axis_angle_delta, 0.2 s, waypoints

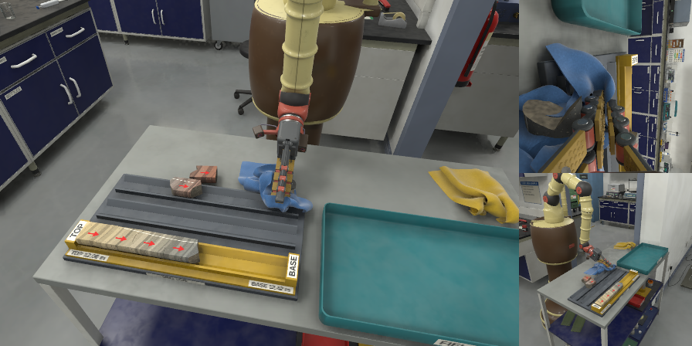R 596 -10 52, 90 -1 -43, 43 -1 90, 2. Base. Camera 1110 5 583, -74 -9 -67, -15 99 3

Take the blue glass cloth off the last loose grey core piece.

position: 0.8 0.0 -0.5; rotation: -0.10 -0.95 -0.30 1.2; gripper: 0.0
base: 0.0 0.0 0.0
